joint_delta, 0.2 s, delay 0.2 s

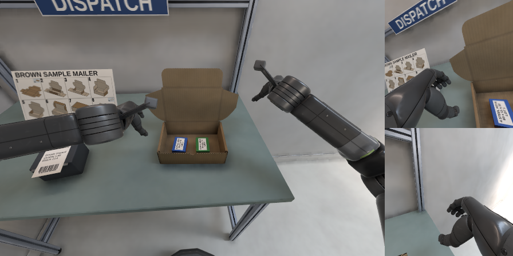R joints 64 51 -48 110 18 -85 100, 605 -309 186, 63 14 -77, 56 -77 32, 60, tips 15 9 125, 21 84 125, 4 85 125, -12 85 122, -27 83 111. L joints 93 47 -86 128 39 -86 104, 497 138 145, 33 -20 -92, -91 -33 -25, 60, tips 15 -9 124, 22 -84 125, 4 -85 125, -12 -85 122, -27 -87 109. Torso joints 277. Base. Head -4 40. Camera 103 -6 492, 72 -5 -69, -7 -100 0

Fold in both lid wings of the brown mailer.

R499500500501499500501499t500499500i500500500r500500500l499504499 L489503503404417532588499t500499500i500500500m500500500r500500500l500501500 B500500500
